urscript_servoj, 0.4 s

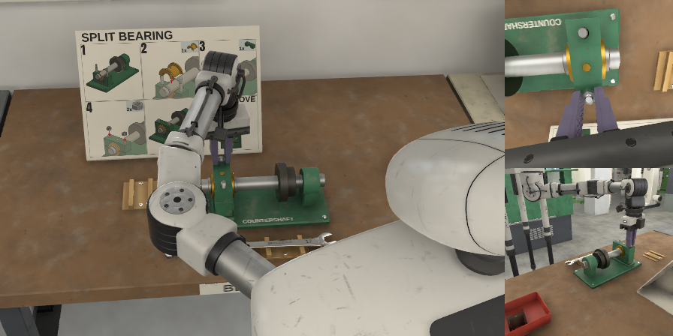R joints -35 93 86 71 -92 -95 152, 865 -10 998, 0 0 -100, 14 99 0, 16. Torso joints 690. Camera -80 343 1908, 67 -30 -68, -39 -92 3
servoj([-0.6039, 1.6277, 1.5096, 1.2385, -1.6039, -1.6502, 2.6489])
rq_move(218)
set_torso([0.690])

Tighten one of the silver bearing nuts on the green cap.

servoj([-0.6031, 1.6286, 1.5089, 1.2370, -1.6044, -1.6514, 2.6479])
rq_move(190)
